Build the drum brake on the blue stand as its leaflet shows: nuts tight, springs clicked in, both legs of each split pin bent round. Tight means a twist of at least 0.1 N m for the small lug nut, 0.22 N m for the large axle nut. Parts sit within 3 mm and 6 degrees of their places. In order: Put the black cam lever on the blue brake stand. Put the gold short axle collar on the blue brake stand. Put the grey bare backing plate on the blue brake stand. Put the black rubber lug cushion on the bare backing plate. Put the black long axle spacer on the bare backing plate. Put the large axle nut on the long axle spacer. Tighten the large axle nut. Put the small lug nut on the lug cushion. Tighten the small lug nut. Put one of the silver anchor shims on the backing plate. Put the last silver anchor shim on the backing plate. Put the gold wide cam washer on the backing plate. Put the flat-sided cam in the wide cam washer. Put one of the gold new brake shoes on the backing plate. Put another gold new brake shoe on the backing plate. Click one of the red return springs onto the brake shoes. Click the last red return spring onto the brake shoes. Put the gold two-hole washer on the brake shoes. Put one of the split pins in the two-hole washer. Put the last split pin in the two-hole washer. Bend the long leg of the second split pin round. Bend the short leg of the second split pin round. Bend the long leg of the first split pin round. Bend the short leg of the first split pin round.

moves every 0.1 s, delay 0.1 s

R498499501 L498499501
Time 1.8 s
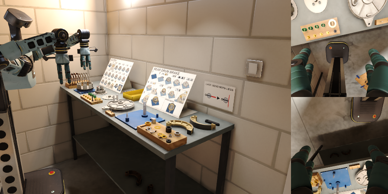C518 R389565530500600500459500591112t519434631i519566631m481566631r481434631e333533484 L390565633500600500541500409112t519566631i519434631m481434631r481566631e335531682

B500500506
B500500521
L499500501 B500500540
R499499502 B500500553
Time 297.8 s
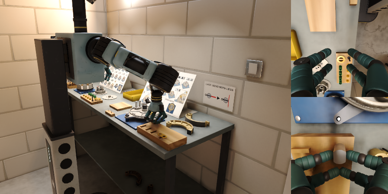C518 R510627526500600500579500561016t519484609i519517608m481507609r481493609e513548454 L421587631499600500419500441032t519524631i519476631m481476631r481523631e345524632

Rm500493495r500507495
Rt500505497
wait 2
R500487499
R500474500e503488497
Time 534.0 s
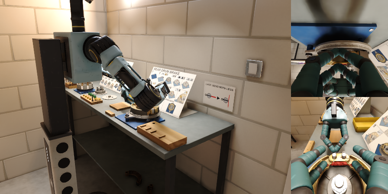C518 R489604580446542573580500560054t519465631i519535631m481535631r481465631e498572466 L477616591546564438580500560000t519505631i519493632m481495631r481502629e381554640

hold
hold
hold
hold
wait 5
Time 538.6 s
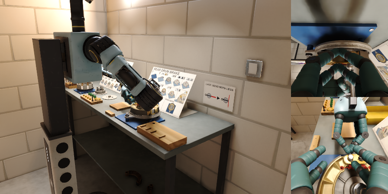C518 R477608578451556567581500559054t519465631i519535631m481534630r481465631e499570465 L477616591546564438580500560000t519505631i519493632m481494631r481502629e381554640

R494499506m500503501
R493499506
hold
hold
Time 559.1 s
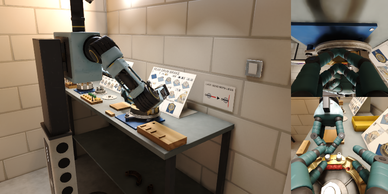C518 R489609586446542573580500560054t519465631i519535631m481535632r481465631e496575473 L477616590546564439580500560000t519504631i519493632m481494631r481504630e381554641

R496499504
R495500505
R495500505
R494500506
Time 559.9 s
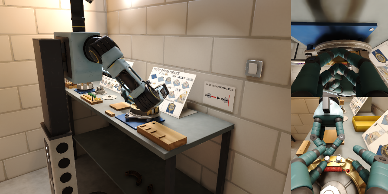C518 R489608587445542572580500561054t519465631i519535631m481535632r481465630e497574475 L477616590546564439580500560000t519504631i519493632m481493631r481504630e381554641

hold
hold
Rr500500502
R495500504
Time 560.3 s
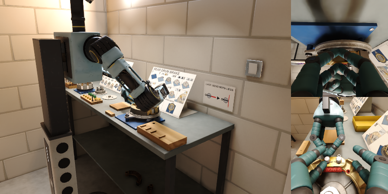C518 R489608587445543572580500561054t519465631i519535631m481535632r481465630e497574475 L477616590546564439580500560000t519504631i519493632m481493631r481504630e381554641

R497500502
R499500499r500501502
R500497497
R501494496
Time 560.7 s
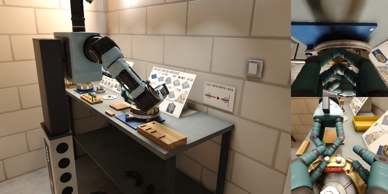C518 R489608586445542572580500560054t519465631i519535631m481535632r481465632e497574474 L477616590546564439580500560000t519504631i519493632m481494631r481504630e381554641

R501491493
R501489489r500500499
R500489483
R499491479
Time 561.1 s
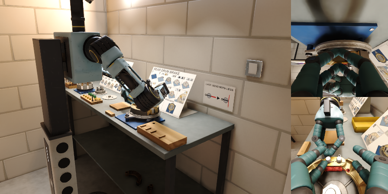C518 R489606584446542573580500560054t519465631i519535631m481535632r481465632e497573470 L477616590546564439580500560000t519504631i519493632m481494631r481504630e381554641

R499494483
hold
R499499496
hold
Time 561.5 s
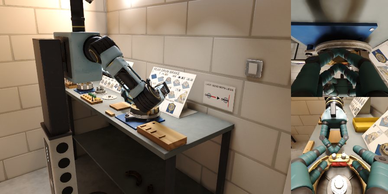C518 R489604580446542573580500559054t519465631i519535631m481535632r481465631e497572466 L477616590546564439580500560000t519504631i519493632m481494631r481504630e381554641

hold
L498498500500500500500
L497496501
L495492503
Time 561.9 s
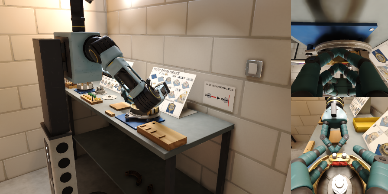C518 R489604579446542573580500560054t519465631i519535631m481535632r481465631e497572466 L476616591546564439580500560000t519504631i519493632m481494631r481504630e381554641

R499499499 L493488506
L491485510
L489485513
L491489510
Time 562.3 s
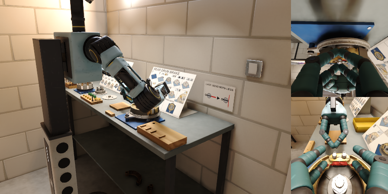C518 R489604579446542573580500560054t519465631i519535631m481535632r481465631e497572466 L474611594546564439580500560000t519504631i519493632m481494631r481504630e378551642

hold
hold
hold
hold
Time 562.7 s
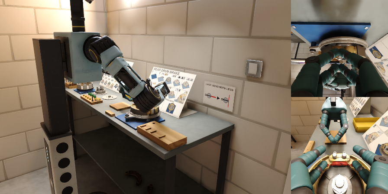C518 R489604579446542573580500560054t519465631i519535631m481535632r481465631e497572466 L473610595546564439580500560000t519504631i519493632m481494631r481504630e376550642

hold
hold
hold
hold
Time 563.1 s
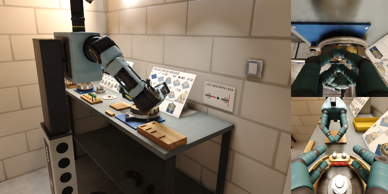C518 R489604579446542573580500560054t519465631i519535631m481535632r481465631e497572466 L473610595546564439580500560000t519504631i519493632m481494631r481504630e376550642

hold
hold
hold
hold
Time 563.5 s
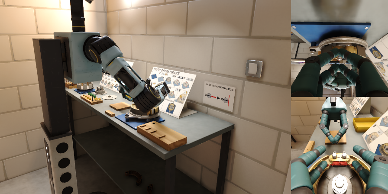C518 R489604579446542573580500560054t519465631i519535631m481535632r481465631e497572466 L473610595546564439580500560000t519504631i519493632m481494631r481504630e376550642

hold
R501488497 L494492506t500493496i500515492m500514493r500488494
R502477494 L487484512t500508500i500499498m500498499r500504500
R505467489 L478475517t500524501i500478500m500477501r500525502
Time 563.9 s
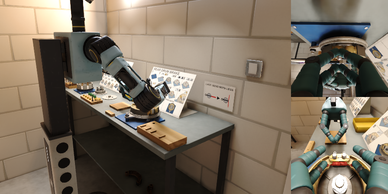C518 R490600579446542573580500559054t519465631i519535631m481535632r481465631e498571465 L471608597546564439580500560000t519508631i519493631m481492631r481506630e374549642

R507465482 L472470517t500527501i500469500m500469500r500532501
R510468472 L469467516t500525500i500472500r500528500
R514473463 L468466514
R516477457 L470468513t500507499
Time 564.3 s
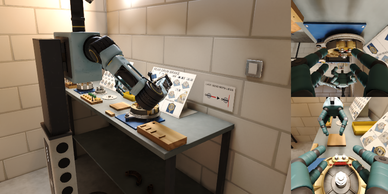C518 R493591572446542573581500559054t519465631i519535631m481535632r481465631e499566458 L463599602547564439579500561055t519535632i519464631m481464632r481535631e364540643

R517480455 L473472511
R515483458 L481481507
R512486465
R508491476
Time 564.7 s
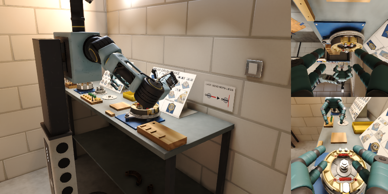C518 R498585558446542573581500559054t519465631i519535631m481535632r481465631e499559447 L456592605547564439580500561060t519538631i519462631m481462631r481538631e357533642

hold
hold
R500499498500500500500
hold
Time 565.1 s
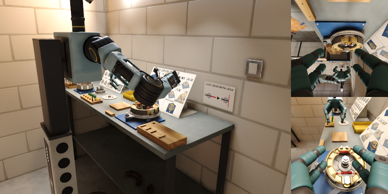C518 R499584556446542573581500559054t519465631i519535631m481535632r481465631e498558445 L456592605546564439580500560060t519538631i519462631m481462631r481538631e357533642

hold
hold
hold
hold
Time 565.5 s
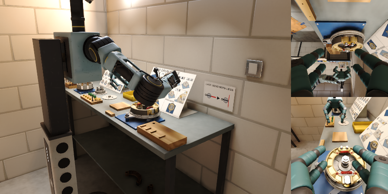C518 R499584555446542573581500559054t519465631i519535631m481535632r481465631e498557445 L456592605546564439580500560060t519538631i519462631m481462631r481538631e357533642

hold
hold
hold
hold
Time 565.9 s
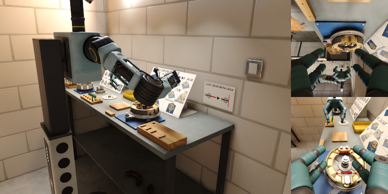C518 R499584555446542573581500559054t519465631i519535631m481535632r481465631e498557445 L456592605546564439580500560060t519538631i519462631m481462631r481538631e357533642

done
